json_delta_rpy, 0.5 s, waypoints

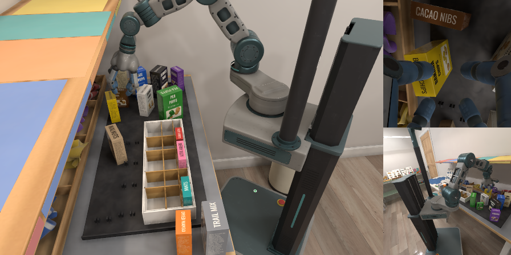R 603 203 150, 20 19 -96, -98 6 -19, 53, tips 0 -36 157, 36 0 158, 0 36 157, -36 0 157. Base. Camera -158 868 704, 42 -66 -62, -85 -53 -1

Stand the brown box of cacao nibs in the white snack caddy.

{"arm": {"position": {"x": 96.1, "y": -34.3, "z": -23.0}, "rotation": {"roll": 2.6, "pitch": -3.3, "yaw": -11.3}, "thumb": {"thumb_x": 0.0, "thumb_y": -0.6, "thumb_z": 0.0}, "index": {"index_x": 0.8, "index_y": 0.0, "index_z": 0.1}, "middle": {"middle_x": 0.0, "middle_y": -0.1, "middle_z": 0.1}, "ring": {"ring_x": -0.5, "ring_y": 0.0, "ring_z": 0.0}}, "base": {"forward": -0.1, "left": 0.0, "turn_left": 0.0}}
